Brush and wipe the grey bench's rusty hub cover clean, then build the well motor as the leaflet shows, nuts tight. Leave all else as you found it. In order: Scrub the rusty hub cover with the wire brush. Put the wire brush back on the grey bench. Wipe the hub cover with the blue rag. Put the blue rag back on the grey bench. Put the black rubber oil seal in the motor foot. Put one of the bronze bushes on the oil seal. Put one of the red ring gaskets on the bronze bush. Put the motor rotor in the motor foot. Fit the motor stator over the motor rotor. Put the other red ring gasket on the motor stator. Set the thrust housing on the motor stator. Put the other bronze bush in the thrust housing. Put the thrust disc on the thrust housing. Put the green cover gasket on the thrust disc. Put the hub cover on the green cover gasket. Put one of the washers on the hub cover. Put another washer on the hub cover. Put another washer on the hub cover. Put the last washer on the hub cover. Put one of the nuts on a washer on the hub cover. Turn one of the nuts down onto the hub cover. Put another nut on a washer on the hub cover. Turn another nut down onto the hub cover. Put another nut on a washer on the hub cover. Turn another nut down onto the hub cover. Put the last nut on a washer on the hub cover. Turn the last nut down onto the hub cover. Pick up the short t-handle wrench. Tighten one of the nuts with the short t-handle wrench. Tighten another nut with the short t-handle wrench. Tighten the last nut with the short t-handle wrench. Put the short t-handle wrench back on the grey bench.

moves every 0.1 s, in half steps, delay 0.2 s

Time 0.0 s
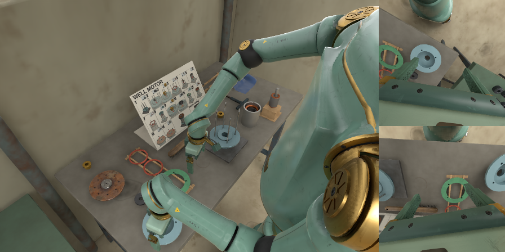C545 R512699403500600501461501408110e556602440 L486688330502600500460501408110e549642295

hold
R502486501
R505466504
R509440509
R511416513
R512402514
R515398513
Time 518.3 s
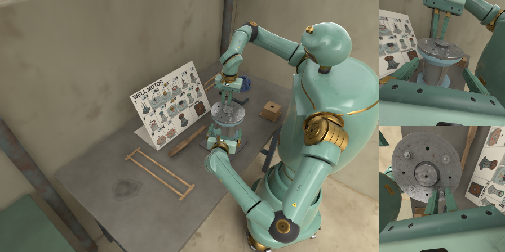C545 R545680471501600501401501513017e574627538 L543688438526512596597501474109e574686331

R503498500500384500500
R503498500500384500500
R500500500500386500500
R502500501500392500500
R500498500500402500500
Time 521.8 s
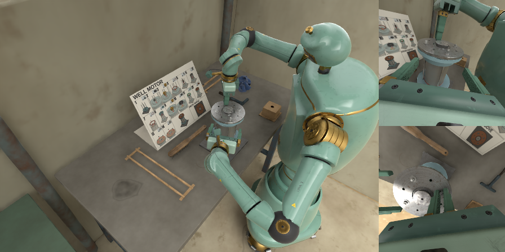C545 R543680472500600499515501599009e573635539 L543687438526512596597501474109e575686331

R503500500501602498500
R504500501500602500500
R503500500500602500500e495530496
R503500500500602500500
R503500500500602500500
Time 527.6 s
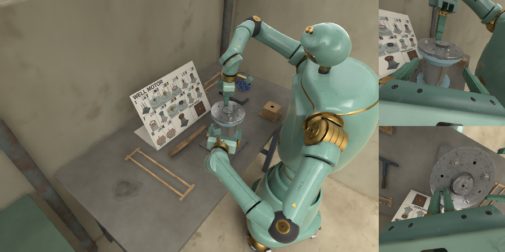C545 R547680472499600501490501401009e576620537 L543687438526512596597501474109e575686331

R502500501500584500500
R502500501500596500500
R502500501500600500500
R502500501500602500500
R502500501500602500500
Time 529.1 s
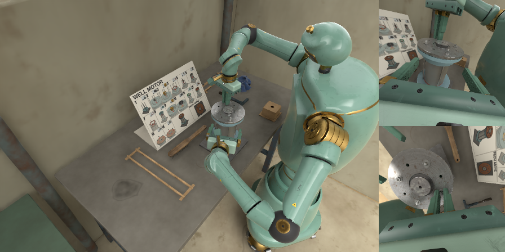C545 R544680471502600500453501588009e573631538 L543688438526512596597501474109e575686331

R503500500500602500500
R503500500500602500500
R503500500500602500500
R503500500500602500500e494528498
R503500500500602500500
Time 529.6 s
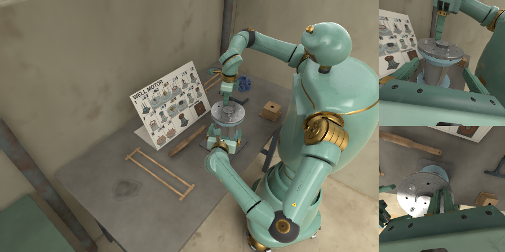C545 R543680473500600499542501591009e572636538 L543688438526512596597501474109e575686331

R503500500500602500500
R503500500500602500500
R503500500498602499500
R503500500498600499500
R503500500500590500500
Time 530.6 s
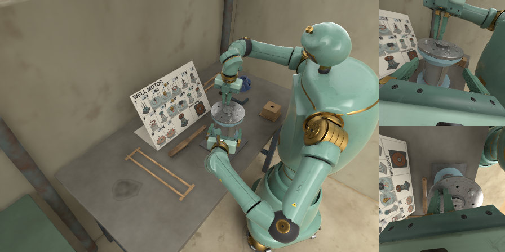C545 R546680473499600500588501453009e570646537 L543687438526512596597501474109e575686331

hold
hold
R501500498500498500508
hold
hold
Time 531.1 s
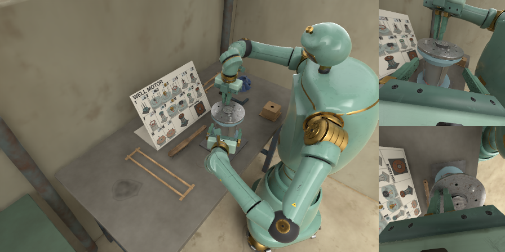C545 R546680473499600500585501447009e570646536 L543688438526512596597501474109e575686331

R502498501
R502498501500498500500
R502498501500482500500
R502500501500460500500
R502500501500434500500e502492504
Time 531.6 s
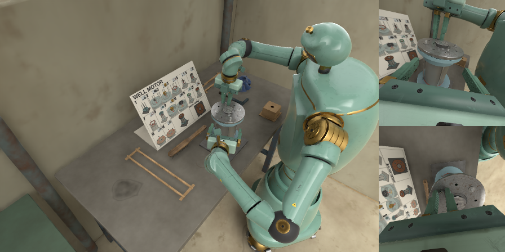C545 R546680473499600500586501449017e570646536 L543687438526512596597501474109e575686331

R500498500498412499500
R500498500498398499500
R502498501500388500500
R503498500499384502500
R501498498500384500500
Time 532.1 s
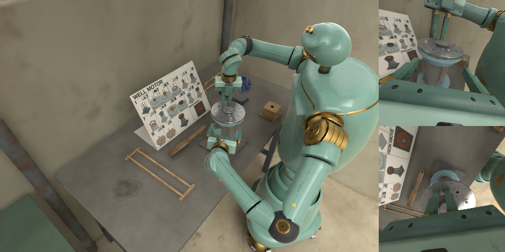C545 R545680474500600499598500518017e571641538 L543688438526512596597501474109e575686331

R500498500500384500500
R500498500500386500500
R502498501500384500500
R502498501500384500500
R500500500498384499500e505486504
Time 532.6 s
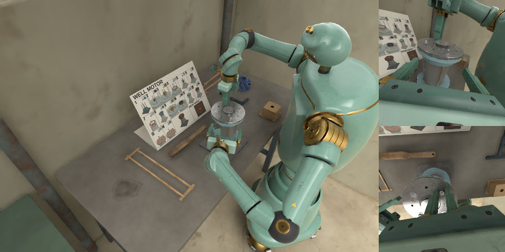C545 R544680472501600499533500594017e573633538 L543688438526512596597501474109e575686331

R500500500498384499500e505488504
R501498498498384499500e504486501
R501498498499384502500
R501500498499384502500
R502500501500384500500
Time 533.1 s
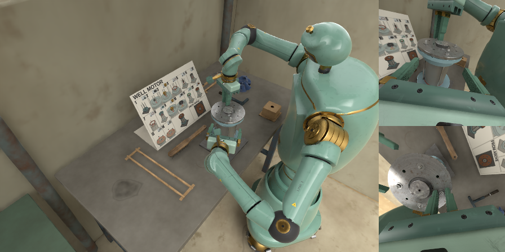C545 R544680471502600500435501576017e574629538 L543687438526512596597501474109e575685331

R502498501500384500500
R500498500500384500500
R500498500500384500500
R500500500500386500500
R503498500498384499500
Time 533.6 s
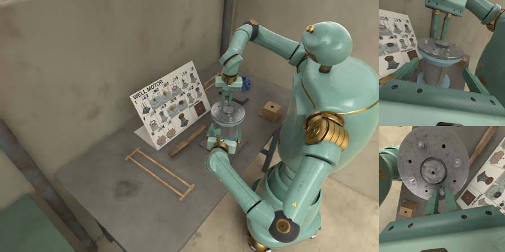C545 R545680470501600501402501481017e575624538 L543688438526512596597501474109e575686331

R502498501500386500500
R500498500500392500500
R500500500500402500500
R502500501501422498500
R502498501500444500496
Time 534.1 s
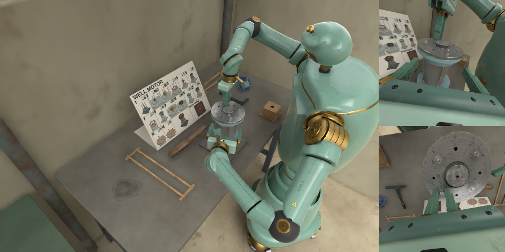C545 R546680471499600501463501407017e576621537 L543687438526512596597501474109e575686331

R503498500500470500500
R503500500500490500496
R500500500
R500500500500500500497
hold
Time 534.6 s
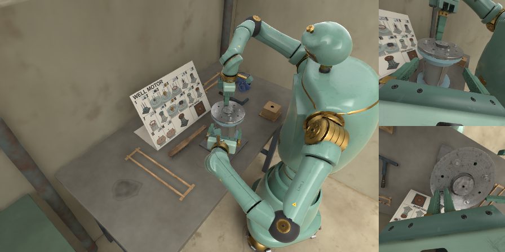C545 R547680472499600501497501400010e576620537 L543688438526512596597501474109e575686331

R500500500500502500500
R500498500500516500500e497508500
R500498500500532500500
R500498500500550500500
R500500500500568500500
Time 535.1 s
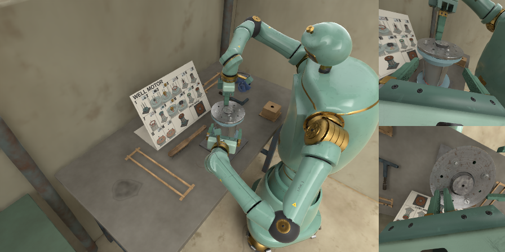C545 R547680472500600501486501401009e576621537 L543688438526512596597501474109e575686331

R500500500500584500500
R500500500502596501500
R500500500502600501500
R502500501500602500500
R502498501499602502500
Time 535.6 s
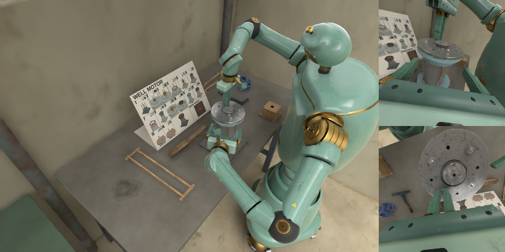C545 R546680471501600502422502438009e575623537 L543687438526512596597501474109e575686331

R502498501500602500500
R502498501500602500500e494518501
R502500501500602500500
R502500501500604500500
R503500502500604500500
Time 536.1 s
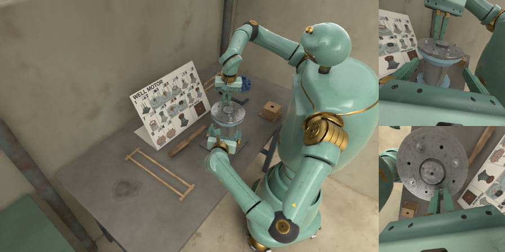C545 R545680470501600500403501524009e574627538 L543688438526512596597501474109e575686331

R503500502502602501500
R503500502501602498500
R504500501501602498500
R504500501500602500500
R504498501500602500500e494524498
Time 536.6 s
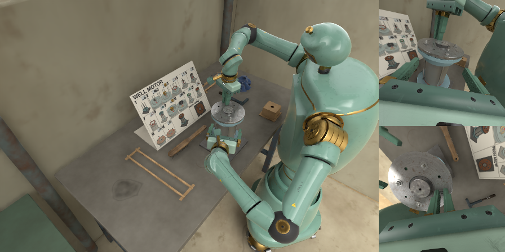C545 R543680471501600499462501592009e573630538 L543688438526512596597501474109e575686331

R504498501501602498500
R504498501501602498500
R503500500500600500500
R503500500500600500500
R503500500500602500500
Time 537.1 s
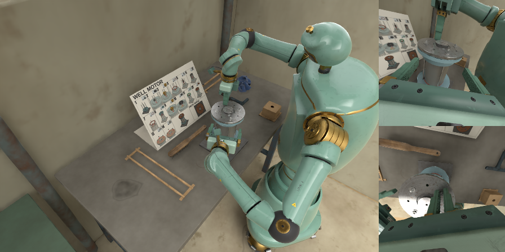C545 R543680473500600499550501586009e572636538 L543688438526512596597501474109e575686331

R503500500500604500500
R503500500500602500500
R503500500500602500500
R503500500498600499500e495532494
R501500498498590499500
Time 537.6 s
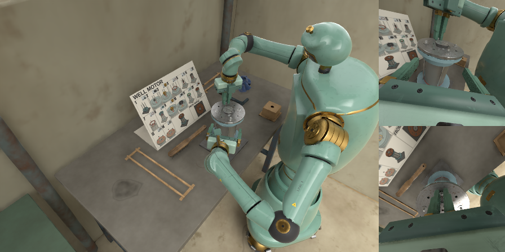C545 R545680474499600500599501512009e571641538 L543688438526512596597501474109e575686331

R501498498500578500500
R501498498500560500500
R501498498500542500500
R501498498500522500500
hold
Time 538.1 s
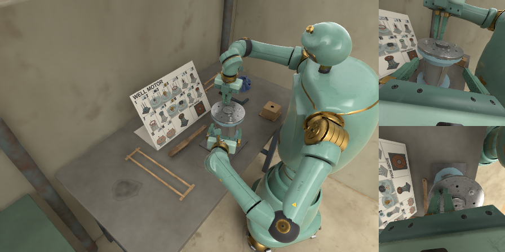C545 R546680473499600500587501450009e570646536 L543688438526512596597501474109e575686331

hold
hold
R501498498499500502508
hold
hold
hold
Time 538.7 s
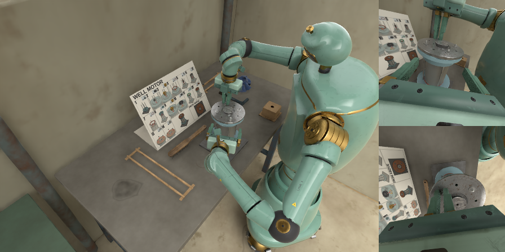C545 R546680473499600500585501447017e570646536 L543688438526512596597501474109e575686331

R502500501500496500500
R502500501500480500500
R502498501500460500500
R500498500500434500500
R500498500500414500500
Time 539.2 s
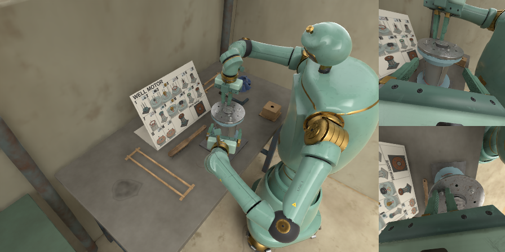C545 R546680473499600500592501460017e571645537 L543688438526512596597501474109e575686331

R500500500500398500500
R503500500500390500500
R503500500500386500500
R502498501500384500500e503478502
R500498500500384500500e503480502
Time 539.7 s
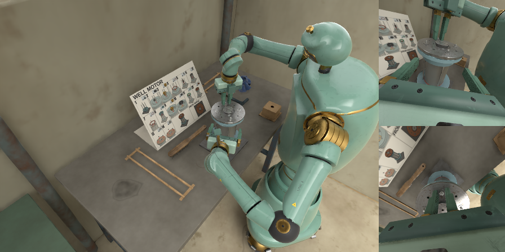C545 R544680473500600499588501548017e572639538 L543688438526512596597501474109e575686331

R500498500500384500500e504478501
R500498500500384500500e506476502
R502498501500386500500
R502500501500384500500
R500498500498384499500
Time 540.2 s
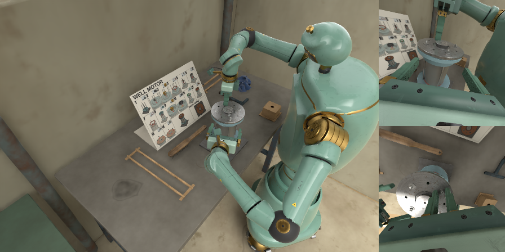C545 R544680472501600500502500600017e573633538 L543687438526512596597501474109e575686331

R501498498498384499500
R500498500500384500500
R502498501500384500500
R500498500500384500500
R501500498500386500500
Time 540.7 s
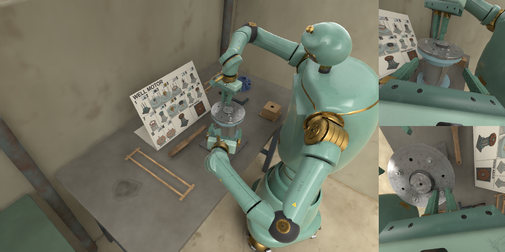C545 R544680471502600501414501552017e574627538 L543688438526512596597501474109e575686331

R501500498500386500500
R502498501498384499500e503492500
R502498501498384499500e503492502
R502498501500384500500e503490500
R503500500500386500500
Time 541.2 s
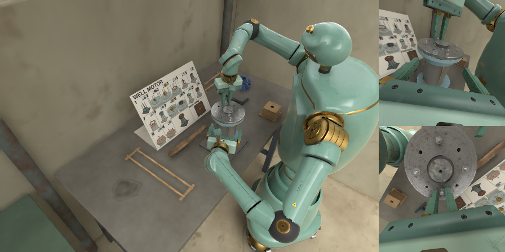C545 R546680471501600501412501452017e575623538 L543687438526512596597501474109e575686331

R501498498500392500500
R500500500500402500500
R500498500500422500500
R503500500500444500496
R500498500500470500500
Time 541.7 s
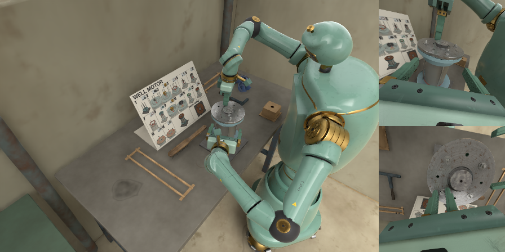C545 R547680472499600501483501401017e576621537 L543688438526512596597501474109e575685331

R500498500500488500496
hold
R502500501500500500497
hold
R502500501500504500500
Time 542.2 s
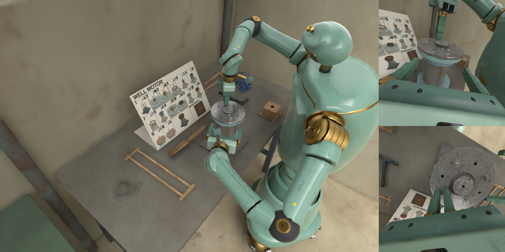C545 R547680472499600501498501400010e576620537 L543688438526512596597501474109e575685331

R502500501500516500500
R502500501500532500500
R502500501500550500500
R502500501500566500500
R502500501500584500500
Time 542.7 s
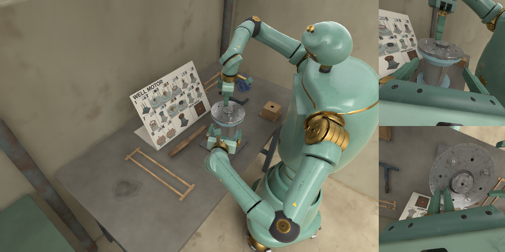C545 R547680472499600501476501403009e576621537 L543688438526512596597501474109e575685331

R502498501500596500500
R502500501500600500500
R502500501500602500500
R502500501500602500500
R502498501501602498500
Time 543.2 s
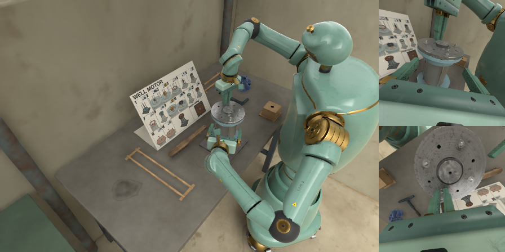C545 R546680471500600501412501453009e575623538 L543688438526512596597501474109e575685331

R502500501501602498500e494518501
R502500501500604500500e495520504
R502500501500602500500e494518501
R502500501500602500500e496516502
R502500501502602501500e496516499
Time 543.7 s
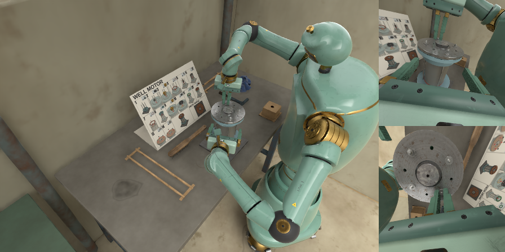C545 R544680470502600500409501542009e574627538 L543688438526512596597501474109e575686331

R502500501502602501500
R502500501500602500500
R502500501500602500500
R502500501500602500500
R502500501500602500500
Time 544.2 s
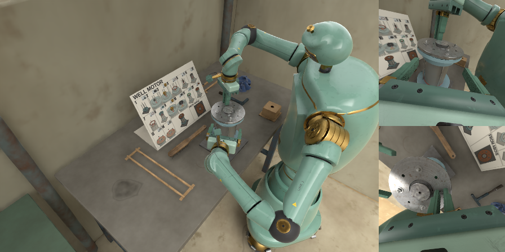C545 R543680472501600499479501598009e573631538 L543688438526512596597501474109e575685331

R502500501500602500500
R503500500500602500500
R503500500500602500500
R502500501500602500500
R502498501500602500500
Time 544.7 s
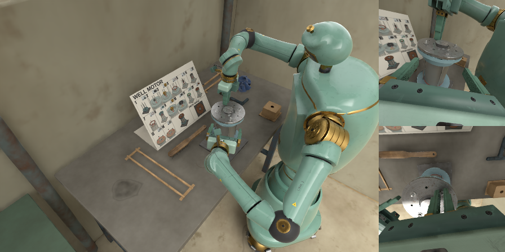C545 R544680473500600499565501576009e572636538 L543688438526512596597501474109e575685331

R502498501500602500500e494528495
R502498501500602500500
R502498501500600500500
R502498501500590500500
R503498500500578500500
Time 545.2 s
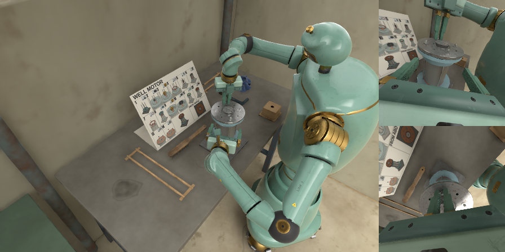C545 R545680474499600500600501494009e571643537 L543687438526512596597501474109e575686331

R503498500500560500500
R501498498500542500500
R501498498500522500500
hold
hold
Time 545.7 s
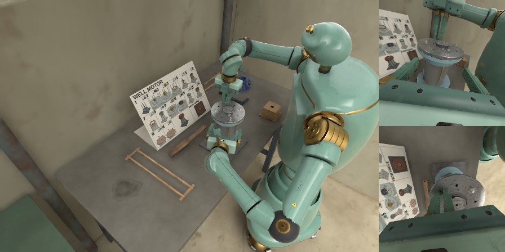C545 R546680473499600500585501448009e570646537 L543687438526512596597501474109e575686331

R503498500498500499508
hold
R500500500500500500500
R500500500
R500500500500496500500
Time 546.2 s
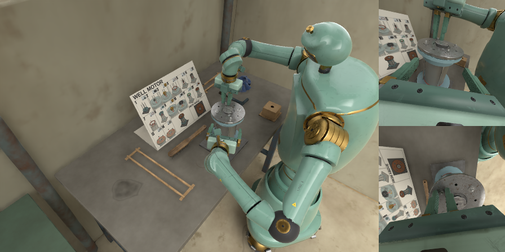C545 R546680473499600500585501447017e571646537 L543687438526512596597501474109e575686331

R503498500500480500500
R502498501500460500500
R502498501500434500500
R502500501500414500500
R503500500500398500500
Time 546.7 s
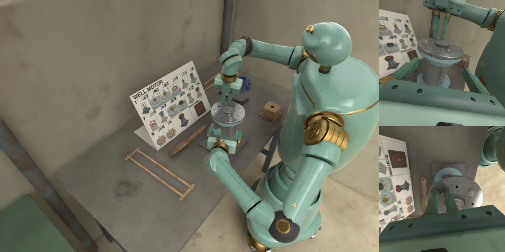C545 R545680473499600500596501473017e571644537 L543688438526512596597501474109e575686331

R501498498500390500500
R500496500500386500500e505478504
R500498500498384499500
R502500501498384499500
R502500501500384500500
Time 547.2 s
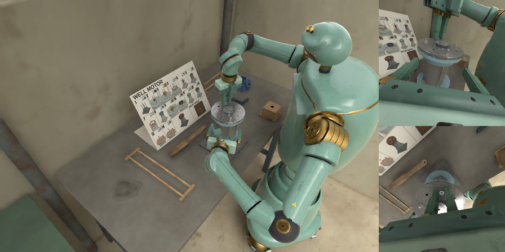C545 R544680473500600499576500565017e572637538 L543687438526512596597501474109e575685331

R500498500499384502500
R500498500499386502500
R502498501500384500500
R502498501500384500500
R501500498498384499500
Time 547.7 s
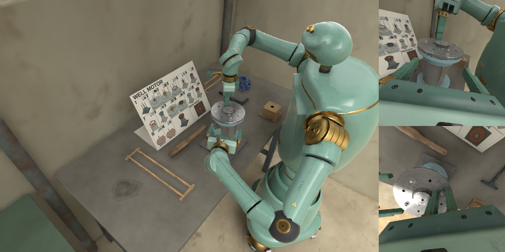C545 R544680472501600500482501598017e573631538 L543688438526512596597501474109e575685331

R501498498498384499500e503488500
R501498498500384500500e503488500
R502498501500384500500
R502500501500384500500
R502498501500386500500
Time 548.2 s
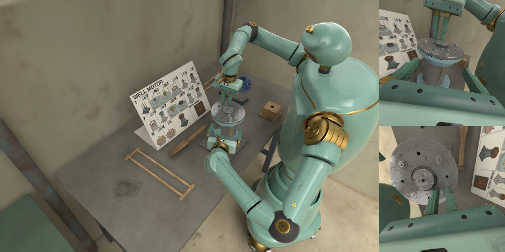C545 R545680470502600501406501533017e574626538 L543688438526512596597501474109e575686331

R500500500500384500500
R501498498498384499500
R501500498498384499500
R502498501500386500500
R502498501500392500500
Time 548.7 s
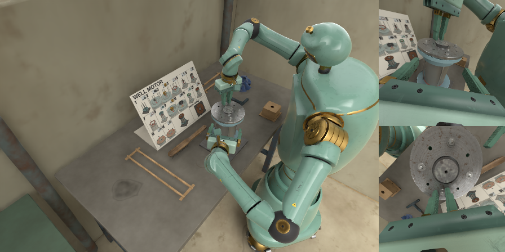C545 R546680471501600501424501435017e576622537 L543688438526512596597501474109e575686331

R500500500500402500500
R500500500500422500500
R500498500500444500496
R503498500500470500500
R503500500500490500496
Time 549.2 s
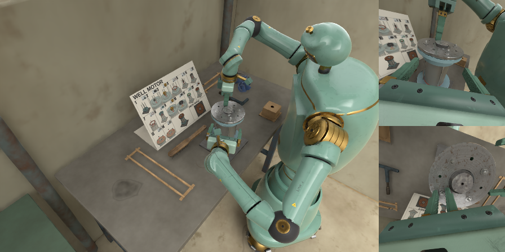C545 R547680472499600501492501400013e576620537 L543688438526512596597501474109e575686331

R500500500
R500500500500500500497
hold
R500500500500502500500
R500500500500516500500
R500500500500532500500
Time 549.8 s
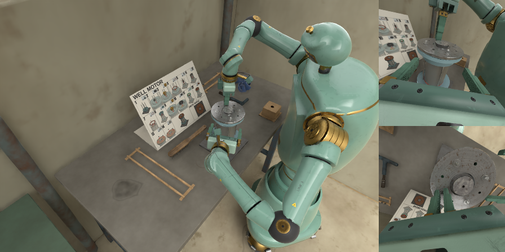C545 R547680472499600501497501400009e576620537 L543687438526512596597501474109e575686331

R500500500500550500500
R500500500500566500500
R500500500500584500500
R500500500500596500500e495516504
R500500500502600501500
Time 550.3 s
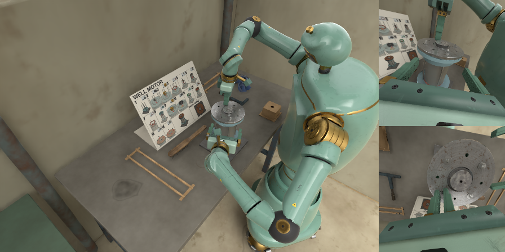C545 R547680471500600501457501410009e576621537 L543687438526512596597501474109e575686331

R502500501502602501500
R502500501500602500500
R502500501500602500500
R502500501500602500500
R502500501500602500500
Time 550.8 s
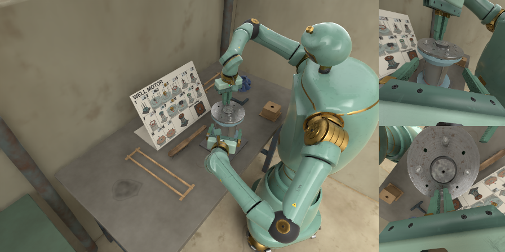C545 R545680470501600501402501479009e575624538 L543688438526512596597501474109e575686331

R502500501500604500500
R503500502502602501500
R503500502502602501500e494520501
R503500502500602500500
R503500502500602500500
